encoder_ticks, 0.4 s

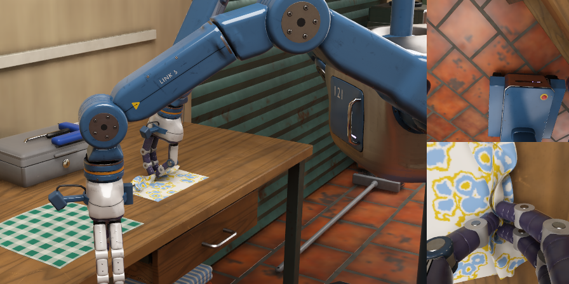R joints 145 17 118 -62 -25 93, 502 -326 29, 16 -17 -97, 66 -71 24, 0, tips 0 -7 146, 12 6 148, -12 5 148. L joints 125 0 66 0 -57 90, 660 225 70, 0 0 -100, 0 -100 0, 126, tips 0 75 145, 12 -74 147, -12 -74 147. Torso joints 616. Camera 717 1200 567, -21 -93 -29, -98 22 1
3695,2247,3394,1337,1766,3102,0,0,-7,146,12,6,148,-12,5,148,3467,2048,2800,2048,1394,3073,126,0,75,145,12,-74,147,-12,-74,147,616

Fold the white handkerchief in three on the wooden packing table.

3695,2246,3394,1337,1766,3103,8,0,-15,145,12,15,147,-12,14,147,3466,2048,2800,2047,1394,3073,126,0,75,145,12,-74,147,-12,-74,147,616
